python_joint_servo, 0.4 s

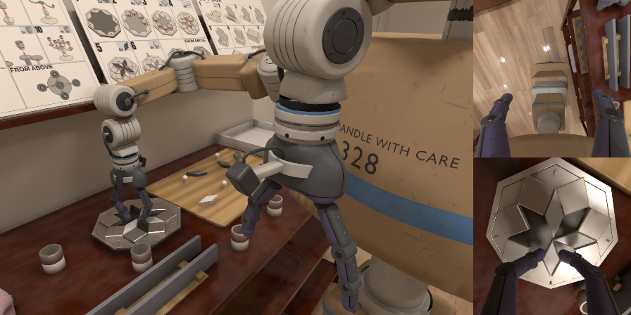R joints 57 84 -68 96 -78 -5 -26, 275 -553 807, 0 0 -100, -60 80 0, 21, tips 0 -19 146, 0 18 147. L joints 125 -14 -89 87 -84 32 -76, 284 -32 1032, 0 0 -100, 0 -100 0, 126, tips 0 75 146, 0 -74 147. Torso joints 469. Base. Camera 513 140 1276, -59 -70 -40, -77 64 1
right.servo_j([0.994, 1.467, -1.187, 1.670, -1.356, -0.082, -0.462])
right.gripper.move(0.021)
right.move_thumb(0.000, -0.019, 0.146)
right.move_index(0.000, 0.018, 0.147)
left.servo_j([2.173, -0.252, -1.550, 1.523, -1.460, 0.558, -1.328])
left.gripper.move(0.126)
left.move_thumb(0.000, 0.075, 0.146)
left.move_index(0.000, -0.074, 0.147)
torso.move(0.469)
base.move(0.000, 0.000, 0.000)

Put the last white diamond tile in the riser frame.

right.servo_j([0.970, 1.459, -1.200, 1.658, -1.318, -0.089, -0.470])
right.gripper.move(0.023)
right.move_thumb(0.000, -0.020, 0.146)
right.move_index(0.000, 0.020, 0.147)
